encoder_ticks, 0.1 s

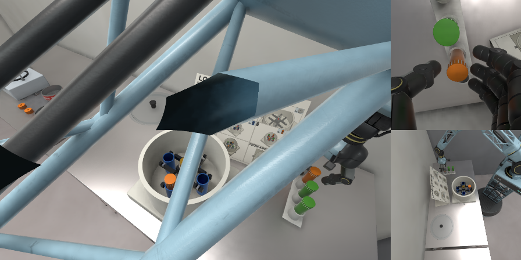R joints 69 54 0 83 0 43 -99, 331 -726 116, 0 0 -100, 86 51 0, 46, tips 0 -36 176, 30 34 178, 0 34 178, -30 34 178. Torso joints 580. Camera 111 -277 640, 66 -13 -74, -18 -98 1
2839,2661,2049,2992,2043,2540,916,46,0,-36,176,30,34,178,0,34,178,-30,34,178,580

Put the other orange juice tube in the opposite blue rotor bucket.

2839,2661,2049,2992,2043,2540,916,38,0,-29,176,30,29,178,0,29,178,-30,29,178,580
